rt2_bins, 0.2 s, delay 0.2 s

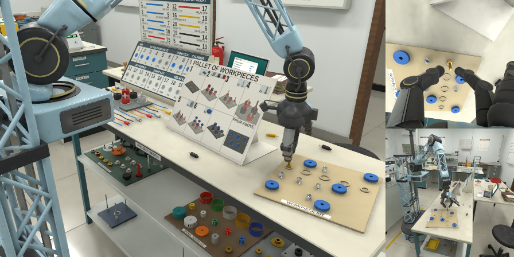R 585 -435 70, 7 2 -100, 97 24 7, 24, tips 0 -25 176, 30 125 157, 0 22 178, -30 125 157. Base. Camera -310 -841 566, 68 62 -41, 67 -74 -1

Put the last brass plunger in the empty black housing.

0 129 129 124 128 128 128 229 128 130 127 128 126 130 128 123 126 128 126 130 128 128 128
